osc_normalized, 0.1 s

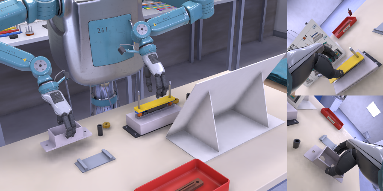R 380 -340 76, 0 0 -100, 100 1 0, 53, tips 15 9 124, 23 77 125, 6 77 125. L 421 0 136, 0 0 -100, -100 0 0, 43, tips 15 -18 124, 24 -76 125, 7 -76 125. Base. Camera 1405 -694 713, -75 49 -44, 56 83 -3

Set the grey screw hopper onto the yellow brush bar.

[0.016, 0.075, 0.106, 0.000, 0.000, 0.000, 0.21, 0.000, 0.000, 0.000, 0.000, 0.000, 0.000, 0.000, 0.000, 0.000, -0.005, 0.048, 0.094, 0.003, 0.002, 0.007, 0.09, 0.000, 0.000, 0.000, 0.000, 0.000, 0.000, 0.000, 0.000, 0.000, 0.000, 0.000, 0.000]
